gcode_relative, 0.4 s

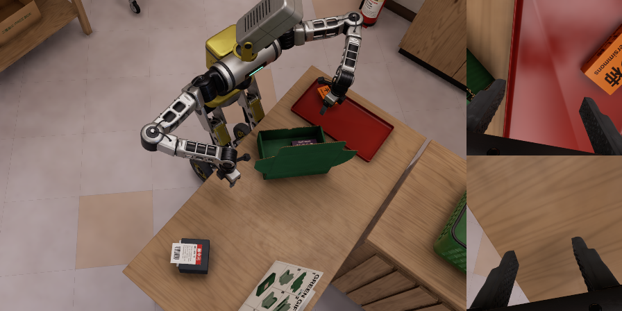R 336 -335 871, 0 0 -100, 100 0 0, 60. L 367 236 915, -5 -4 -100, -12 99 -4, 83. Base. Camera 817 -807 2448, -31 32 -90, 65 76 5

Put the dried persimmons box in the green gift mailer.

T2 G91 G1 X-47.6 Y69.4 Z-15.8 A1.7 B-2.6 C-18.9 S83.8
